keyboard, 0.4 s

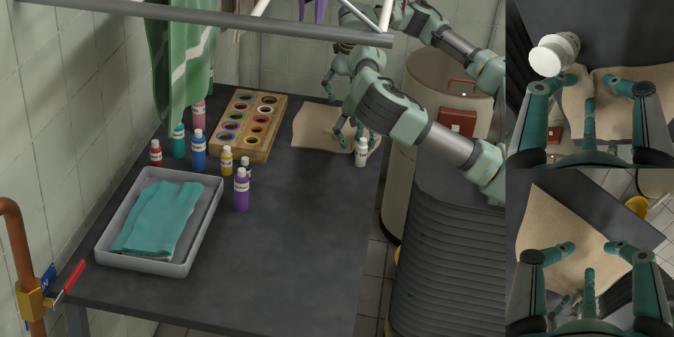R 284 973 1735, 0 100 0, 97 0 -24, 50, tips 0 -33 146, 28 16 147, -28 16 147. L 298 1003 1558, 0 100 1, -98 0 -19, 44, tips 0 30 147, 26 -15 147, -26 -15 147. Base. Camera 1027, 2 57 82, 100 -3 0

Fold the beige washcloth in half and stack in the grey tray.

L> a1 f3 k1
